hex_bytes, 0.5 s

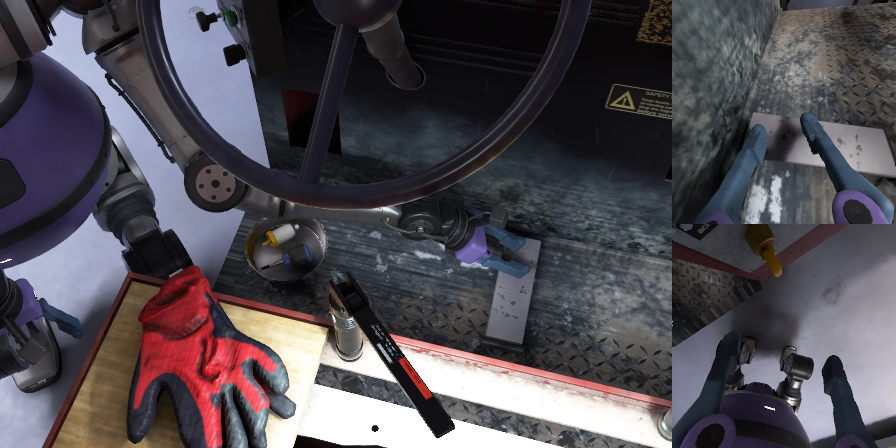R -458 933 428, 0 100 0, -88 0 -48, 100. L 244 1143 672, 81 58 -7, 0 -11 -99, 41. Camera 1217, -5 84 55, 100 5 0

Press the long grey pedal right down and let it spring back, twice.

8008008008008008000008DA82479D80080080095B
